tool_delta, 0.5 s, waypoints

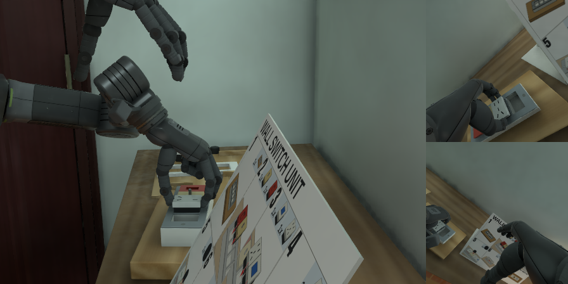R -105 89 681, 0 100 0, 100 0 5, 96, tips 15 -12 123, 21 106 124, 4 106 125, -13 107 122, -28 104 102. L -51 336 891, 0 100 0, -100 0 8, 42, tips 15 -17 124, 24 -74 125, 6 -74 125, -10 -43 56, -22 -42 51. Base. Camera 422, -1 26 97, 100 3 0

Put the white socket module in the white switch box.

R501500500500500500500 L500500504500500500501t500501500i500499500m500499500r501501501l500500500 B500500501
